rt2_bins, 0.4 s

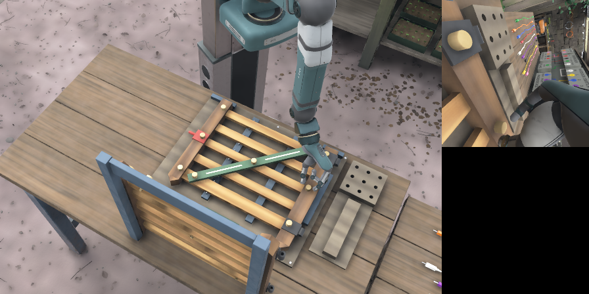R 551 -149 78, 23 -54 -81, 92 38 1, 15, tips 15 26 124, 15 68 126, 7 44 71. Base. Camera 982 -746 1397, -45 28 -85, 54 84 0

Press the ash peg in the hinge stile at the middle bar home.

0 130 127 143 141 130 116 215 128 128 128 128 128 128 127 128 129 128 128 128
